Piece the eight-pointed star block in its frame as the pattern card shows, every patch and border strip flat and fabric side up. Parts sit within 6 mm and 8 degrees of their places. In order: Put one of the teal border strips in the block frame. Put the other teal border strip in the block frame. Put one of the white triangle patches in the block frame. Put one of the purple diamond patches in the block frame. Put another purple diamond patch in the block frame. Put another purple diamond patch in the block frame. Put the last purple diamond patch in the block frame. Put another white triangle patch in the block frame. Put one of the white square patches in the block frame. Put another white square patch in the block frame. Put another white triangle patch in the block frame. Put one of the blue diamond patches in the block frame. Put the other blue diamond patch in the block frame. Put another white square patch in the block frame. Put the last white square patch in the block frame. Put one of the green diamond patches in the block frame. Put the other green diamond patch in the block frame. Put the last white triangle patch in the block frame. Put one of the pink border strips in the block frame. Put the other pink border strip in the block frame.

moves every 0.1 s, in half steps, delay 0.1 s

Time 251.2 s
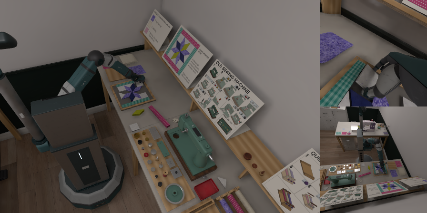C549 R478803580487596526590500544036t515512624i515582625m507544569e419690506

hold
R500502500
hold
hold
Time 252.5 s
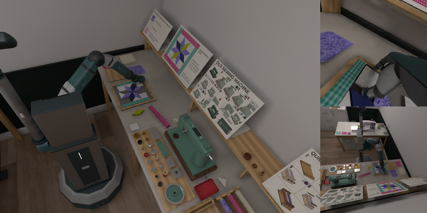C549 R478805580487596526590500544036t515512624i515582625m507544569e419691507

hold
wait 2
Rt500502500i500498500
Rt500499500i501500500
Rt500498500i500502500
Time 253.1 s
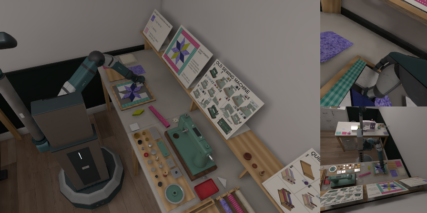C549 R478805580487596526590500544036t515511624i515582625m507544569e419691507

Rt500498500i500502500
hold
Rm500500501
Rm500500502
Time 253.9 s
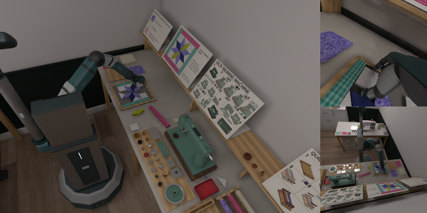C549 R478805580487596526590500544039t515509624i515584625m507543572e419691507

R501498502493500505500
R503496503491500509500
R504494505489500509500
R503496503489498509500
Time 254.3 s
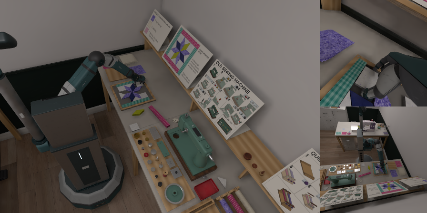C549 R478805581483596521590506544039t515509624i515584625m507543574e420692507

R502496504489498509500
R501496502489500509500m500500501
R503496501491500509500
R502498499492500506500
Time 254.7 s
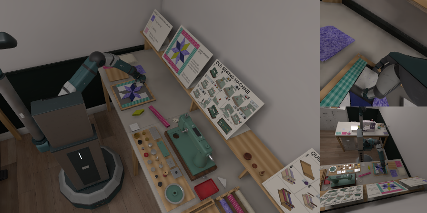C549 R478804581476596513589516544039t515509624i515584625m507543574e420694508

R500498500
R497498499498500501500
hold
R495500498
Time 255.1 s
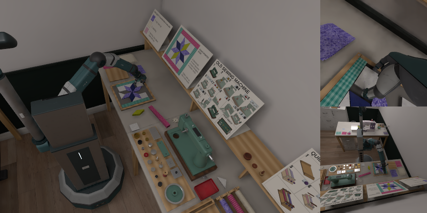C549 R478804581474596511588519543039t515509624i515584625m507543575e421694508

R492500497
R491498495500500500500
R492498497
R492500497
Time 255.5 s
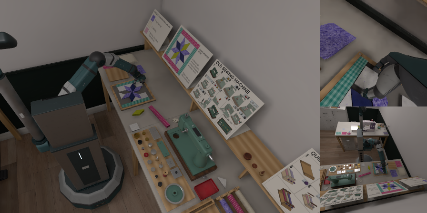C549 R477803580474596511588519544039t515509624i515584625m507543575e420693508

R492500497
R494500496
R494500496
R494500496
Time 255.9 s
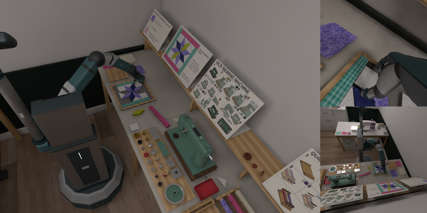C549 R475804579474596511588519544039t515509624i515584625m507543575e419692508

R492500497
hold
hold
R498500501
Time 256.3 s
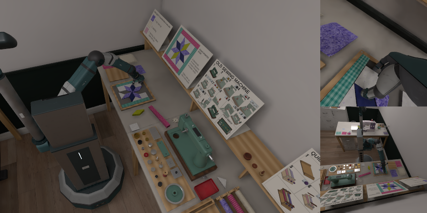C549 R474804579474596511588519544039t515509624i515584625m507543575e419691507

hold
hold
R500500500500502500500
hold
R500500500500500500500
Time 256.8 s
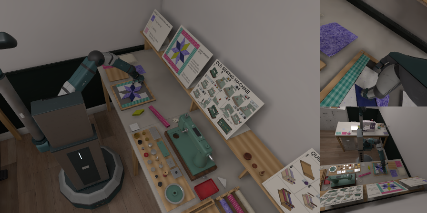C549 R474804579473596511588519543039t515509624i515584625m507543575e419691508

R500496500
R502488499
R503482492501500497500t500511500i500488500
R504480479503500497500
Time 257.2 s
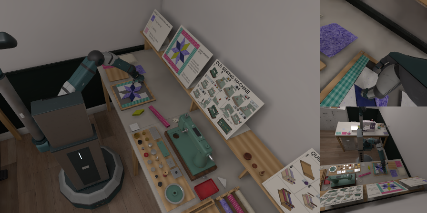C549 R474802578474596511588519543036t515511625i515581626m507543575e418690507

R503482468504500494500t500511500i500488500
R504490459503500492500t500509500i500487500
R505496456504500489500t500509500i501487500
R506498454504500489500t500510500i500493500
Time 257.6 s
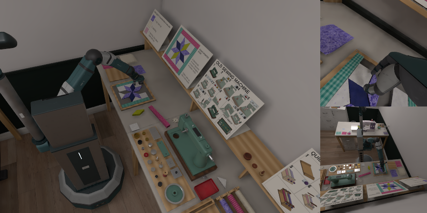C549 R475799571480597514589512544014t515525625i515564626m507543575e417685502

R504498455504500489500t500502499i500496499
R506498454504500489500t500503499i501494499m500500497
R506500454502500490500t500504500i500499500m499500500
R504500455502500490500t500503500
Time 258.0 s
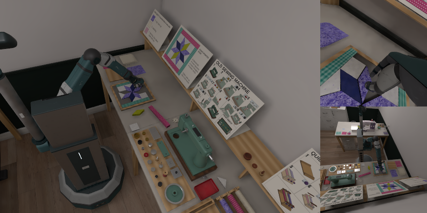C549 R477799561487598517590504544005t515530624i516558625m506543573e416681497

R504508463503502492500t500504500m500500501
R503522477t500502499i500497499m500500499
R502530490499500498500t500502500i500501500m501500500
R503526497i500501500m500500501
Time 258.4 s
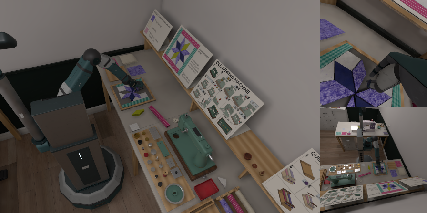C549 R477803556491598518590500544002t515534624i516558625m506543574e418681496

R502516499m500500501
R500508500
R499502503
R497502503
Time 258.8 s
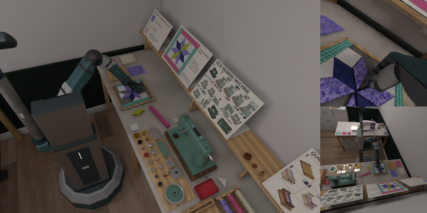C549 R477805556491598518590500544002t515534624i516560625m506543575e419682497

R496500506
R496500506502500499500
R495500504
hold
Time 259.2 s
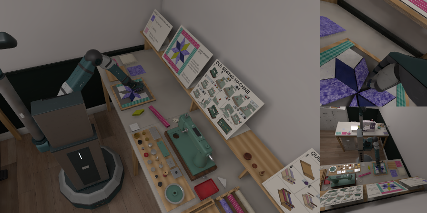C549 R477805557491598519590499544002t515534624i516560625m506543575e419683497

hold
R499500503
hold
R500500500
hold
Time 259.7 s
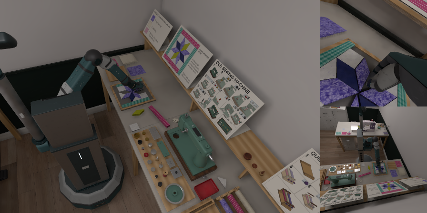C549 R476805557491598519590500544002t515534624i516560625m506543575e419683498

hold
R498500501
hold
R498500501
R498500501
R497500503500500500500
hold
R498500501
hold
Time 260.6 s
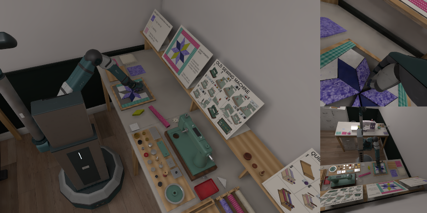C549 R476805558491598519590500544002t515534624i516560625m506543575e418683498

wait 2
R498500501
hold
R496500502
R497500503500498500500
hold
R499500503
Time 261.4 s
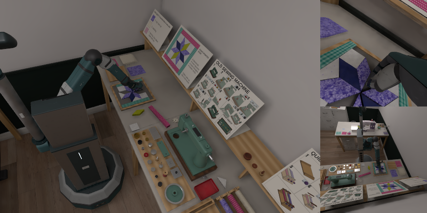C549 R475805558491598519589500545002t515534624i516560625m506543575e418683498

hold
hold
hold
R501484497
R503466492500502500500
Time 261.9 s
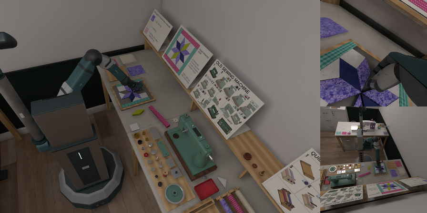C549 R475804558491598519589500545002t515534624i516560625m506543575e418682498

R504450479497502499500
R501446462497500497500t500493500i499506500
R499462437493498494500t500481500i499518500
R497484418490496493500t500472500i499528500
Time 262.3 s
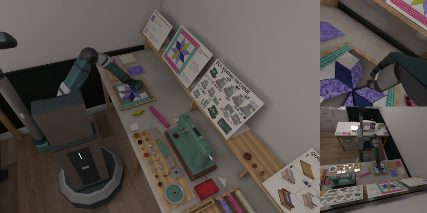C549 R475795550493598517589499545013t515527624i515567625m506543575e413675491

R499498413488496492500i500522500
R502502411488496492500
R504500411488498492500
R504498411488498492500
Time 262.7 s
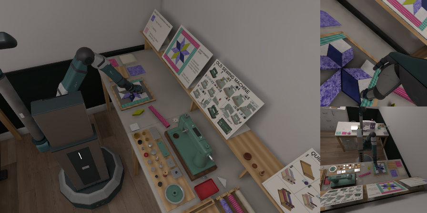C549 R476794532499600509588497547045t515505624i515588625m506543575e411670483

R503498409488498492500
R503500407488500492500
R501500408488500492500
R501502408486500493500
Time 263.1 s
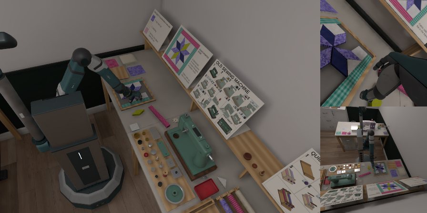C549 R476794513505600501588496548046t515505624i515589625m506543575e410667476

R503502407487502495500
R503500407487504495500
R505498406487504495500
R505498406485502496500
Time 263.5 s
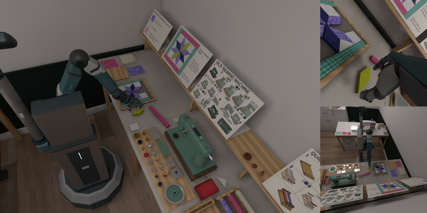C549 R476794495509599491589496546046t515505624i515589625m506543575e408665469

R503498407485504496500
R503498407485504496500
R501504408486504498500
R503516413486504498500
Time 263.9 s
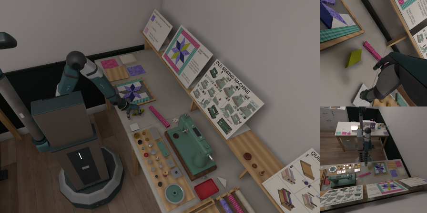C549 R476794476511598481590499544046t515505624i515589625m506543575e407664463

R501542438490504498500
R501562467
R501560487
R501542493
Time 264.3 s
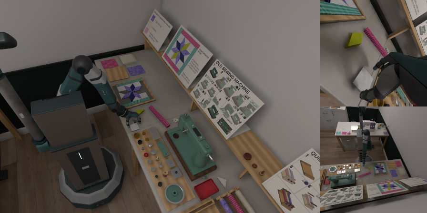C549 R476805468511597477590500543046t515505624i515589625m506543575e418669461

R498522496500500500500
hold
hold
hold
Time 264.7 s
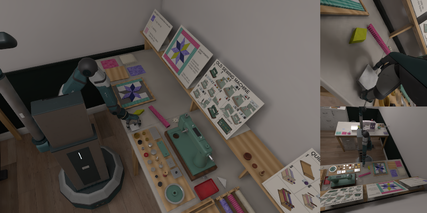C549 R476807467511597476590500543046t515505624i515589625m506543575e421671462

hold
Rt500506500i500495500
hold
Rt500506500i500495500
Rt500505500i500495500
Rt500504500i500495500
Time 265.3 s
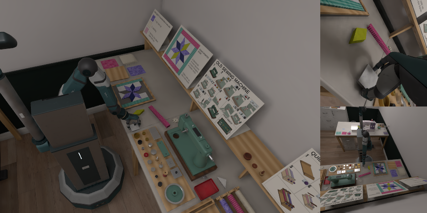C549 R476807467511597476590500543037t515511624i515583625m506543575e421671462

Rt500499500i500499500
Rt500503500i500497500m500500498
Rm500500497
Rt500505500i500496500m500500497
Rm500500497
Rm500500497
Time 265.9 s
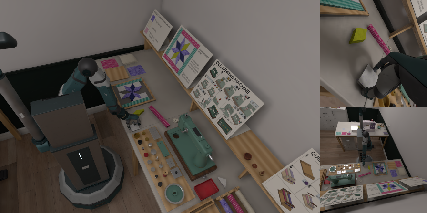C549 R476807467511597476590500543036t515511624i515582625m506544570e421671462

Ri501496500
Rt501504500m500500498
hold
R501500502503502501500
R502500504505506502500
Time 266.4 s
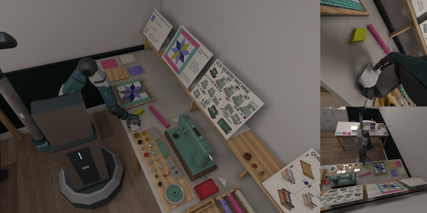C549 R476807468511597477591500542036t515511624i515582626m506544568e420671462

R502500504508510503500
R500500504511512504500
R500500504511514504500
R501500506511516504500
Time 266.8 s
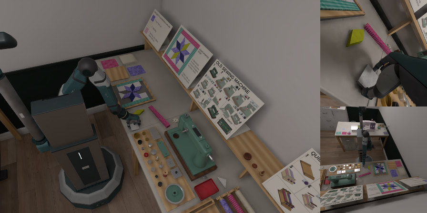C549 R476807469506598483594500534036t515511624i515582626m506544568e420671462

R502500505512516503500
R500500504512516503500
R500502504512516503500
R500502504512516503500
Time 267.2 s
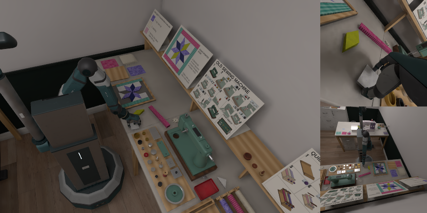C549 R476807470503600491597500523036t515511624i515582626m506544568e420671462

R501500506512516503500
R500500504512516503500
R500500504512516501500
R500502504512516501500
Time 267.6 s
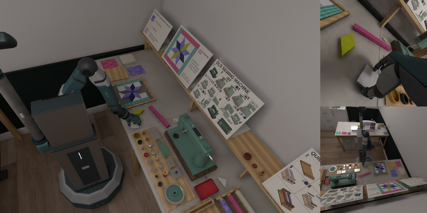C549 R476807471500600500599500512035t515512624i516581626m506544568e420671462

R500502504512516501500
R500500504513516501500
R499500503513516499500t501504500i500496500
R498500501513516499500
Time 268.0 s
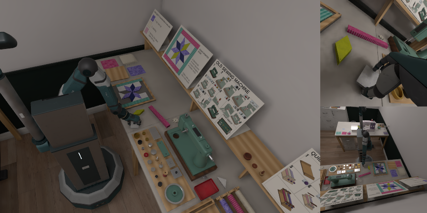C549 R476807473500600509600500500034t515513624i516581626m506544568e421671462

R500500500511516500500
R500500500511516500500
R499500498513516499500
R498500496513516499500
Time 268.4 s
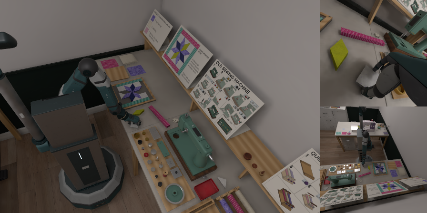C549 R476807473502599517599500488034t516513625i515581626m506544568e421672461

R498500496513516499500
R499502498512516497500
R499502498512516497500
R499500498510514498500
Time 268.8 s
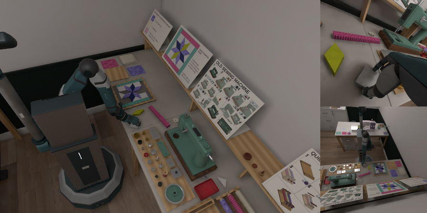C549 R476807473506597525597500476034t516513625i515581626m506544568e422672461

R499500498508510499500
R499500498505508498500
hold
hold
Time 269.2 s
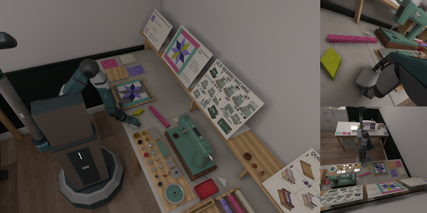C549 R476807473509595529596500471034t516513625i515581626m506544568e423673461

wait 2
R500498500
R500496500
R500494500
R500494500
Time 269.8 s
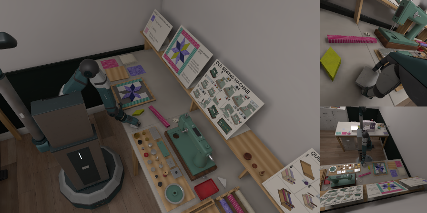C549 R476807472509595529596500471034t516513625i515580626m506544568e422672461

R500494500
R501484502
R501468506500498500500
R497454519500494500500
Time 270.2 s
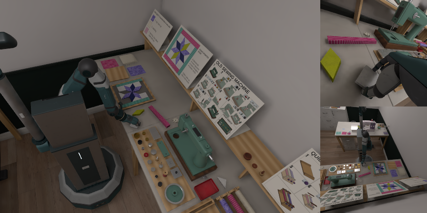C549 R476804473509595529596500471034t516513625i515580626m506544568e418669461

R492448532498490501500
R486462552496482502500
R480482568496476502500
R476496579496472500500t499504500
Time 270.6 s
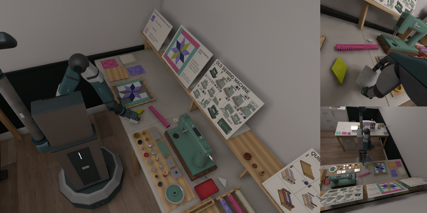C549 R474796480506596528598500481034t516513625i515580626m506544568e409665463

R475498581496470500500
R472498580494470501500
R472498580496470500500
R472500580496472500500
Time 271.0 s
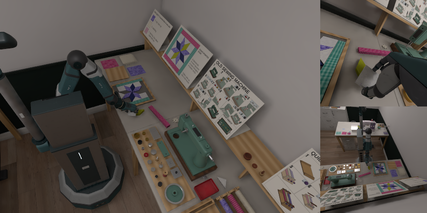C549 R469795496500597524600499502034t515513625i515581626m506544568e407664469

R470500581496472500500
R470500581496472500500
R471498583496472500500
R471498583496472500500
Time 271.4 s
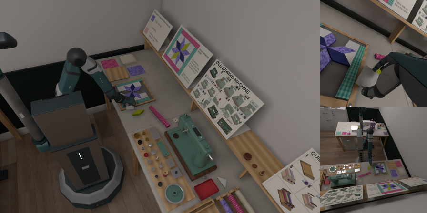C549 R463795511496598520598500522034t515513625i515581626m506544568e405665475

R471498583496472500500
R473506578497476499500
R477516567497480499500
R485524541499488498500
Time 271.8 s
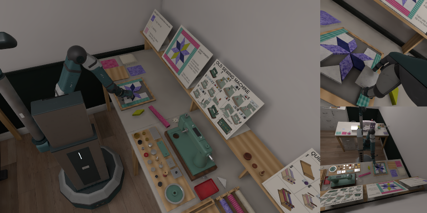C549 R458796527493598516592500540034t515513625i515581626m506544568e405666481

R492526517500496500500
R495518504
R497510503
R499506503
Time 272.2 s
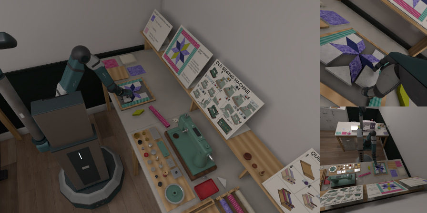C549 R456800530492599515590500543034t515513625i515581626m506544568e408669484

R500506500
R500506500
R500504500
R500502500
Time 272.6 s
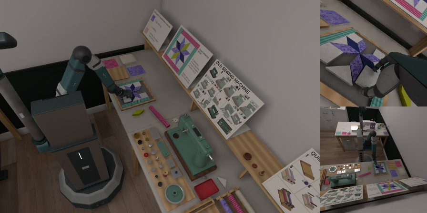C549 R456802530492599515590500543034t515513625i515581626m506544568e408669485

hold
Rt501504500
hold
hold
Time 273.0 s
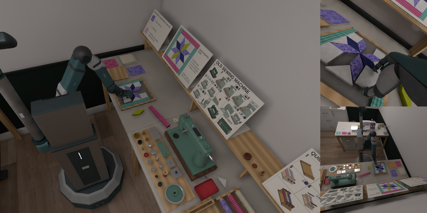C549 R456802530492599515590500543034t515513625i515581626m506544568e408670485

R500502500
R500504500
R500504500
R501504502
